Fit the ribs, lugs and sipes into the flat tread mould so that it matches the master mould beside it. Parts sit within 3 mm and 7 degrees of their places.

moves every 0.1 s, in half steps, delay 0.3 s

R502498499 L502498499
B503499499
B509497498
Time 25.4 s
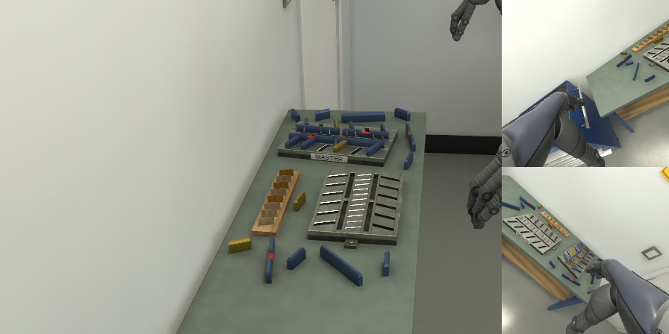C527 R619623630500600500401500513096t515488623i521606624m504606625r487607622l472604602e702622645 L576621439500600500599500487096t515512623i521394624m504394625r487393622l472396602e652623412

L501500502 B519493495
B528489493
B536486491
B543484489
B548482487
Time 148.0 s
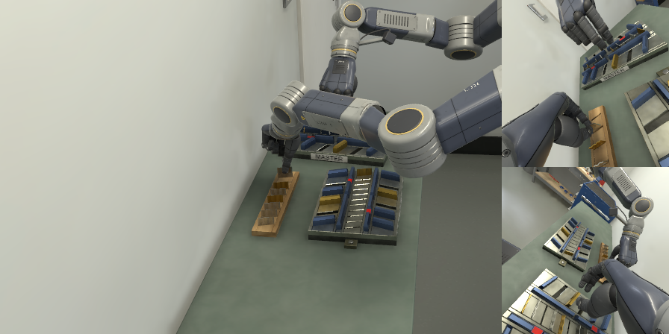C527 R542667629500600500467500406015t515531625i524562625m506562625r490540566l478539560e620636667 L506676595485599507505508400000t515461624i517448625m506456571r490460563l479461557e555623501

L545500491m500500497r500500497l500500498e504500479
L524500496500500498500
Lm500500497r500499497l500499498
hold
hold
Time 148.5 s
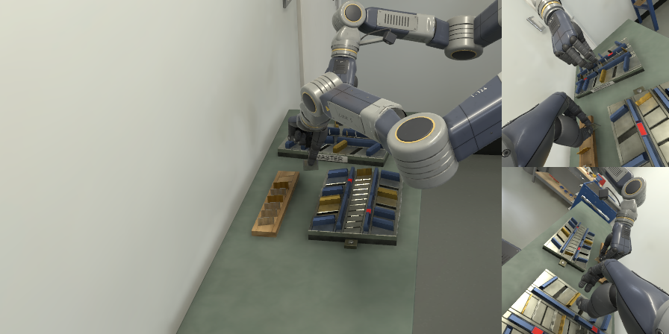C527 R542667629500600500467500406015t515531625i524562625m506562625r490540566l478539560e620636667 L519674593485599507505508400000t515460624i517448625m506456566r490460559l479460553e557624492

L520498496500498504500t502490497m500499498r499499499l500499499
L539496492501496508500
L563494490501492512500
L581494486501490514500r500498499
L591496485502490516500
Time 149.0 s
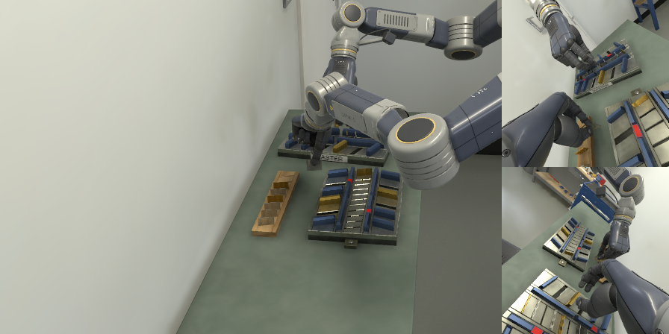C527 R542667629500600500467500406015t515531625i524562625m506562625r490540566l478539560e620636667 L523674592483598507506508401000t515460624i517448625m507455563r490458556l478459551e558624489

L589498487502490516500
L571508491501492512500
L550520493499494510500e522534496
L528526495499496506500e514524501
L512524497e510516499
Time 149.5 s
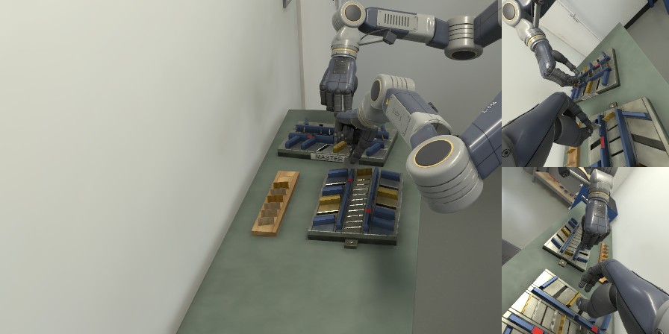C527 R542667629500600500467500406015t515531625i524562625m506562625r490540566l478539560e620636667 L544673589469595507514511402000t515460624i517448625m507455563r490457556l478458551e565632482

L504516498
hold
hold
hold
L502502498502500500500
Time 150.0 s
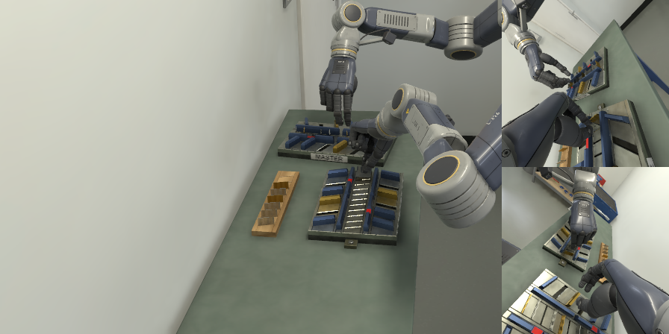C527 R542667629500600500467500406015t515531625i524562625m506562625r490540566l478539560e620636667 L548679588466594506515511402000t515460624i517448625m507455563r490457556l478458551e567636482

L502504498504502502500
L500508500
L498508500
L502506500
L506502499500500498500
L502502498501500488500
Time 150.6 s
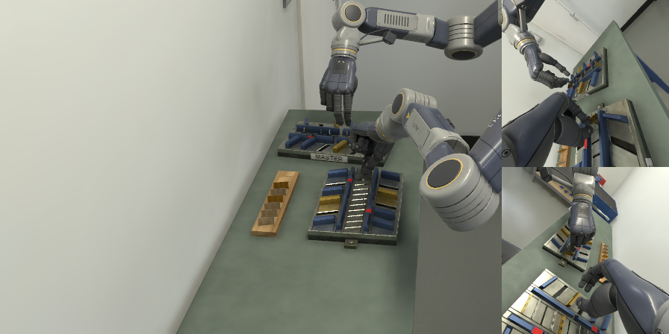C527 R542667629500600500467500406015t515531625i524562625m506562625r490540566l478539560e620636667 L547680589466594507514513402000t515460624i517448625m507455563r490457556l478458551e568637481

L496504498502500478500
L492508499502500476500
L494510499502500478500
L496506498503500486500t503490496
hold
